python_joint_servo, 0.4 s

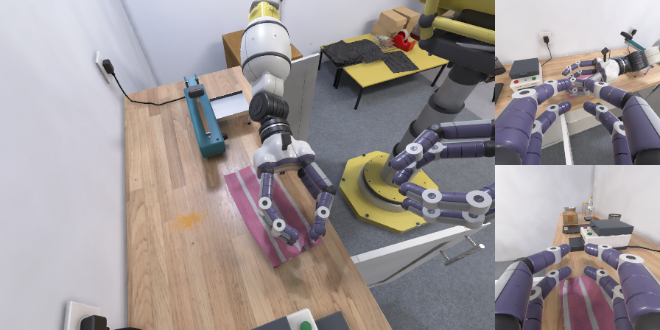R joints 99 27 -120 82 -120 -16 -52, 955 32 939, 48 85 -21, 87 -50 0, 30, tips 30 -28 235, 29 28 235, -29 28 235, -29 -28 235. L joints 70 50 -59 122 -125 52 -57, 788 125 1061, 68 -60 -42, -66 -75 0, 28, tips 29 27 234, 29 -27 235, -29 -27 235, -29 27 234. Torso joints 529. Camera 1152 145 1469, -34 -51 -79, -76 64 -8
right.servo_j([1.720, 0.477, -2.091, 1.426, -2.088, -0.271, -0.901])
right.gripper.move(0.030)
right.move_thumb(0.030, -0.028, 0.235)
right.move_index(0.029, 0.028, 0.235)
right.move_middle(-0.029, 0.028, 0.235)
right.move_ring(-0.029, -0.028, 0.235)
left.servo_j([1.229, 0.870, -1.032, 2.131, -2.175, 0.904, -0.990])
left.gripper.move(0.028)
left.move_thumb(0.029, 0.027, 0.234)
left.move_index(0.029, -0.027, 0.235)
left.move_middle(-0.029, -0.027, 0.235)
left.move_ring(-0.029, 0.027, 0.234)
torso.move(0.529)

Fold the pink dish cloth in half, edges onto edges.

right.servo_j([1.814, 0.349, -2.322, 1.242, -2.280, -0.581, -0.589])
right.move_ring(-0.029, -0.029, 0.235)
left.servo_j([1.227, 0.871, -1.032, 2.132, -2.178, 0.903, -0.989])
left.move_index(0.029, -0.027, 0.234)
left.move_ring(-0.029, 0.026, 0.234)
torso.move(0.531)
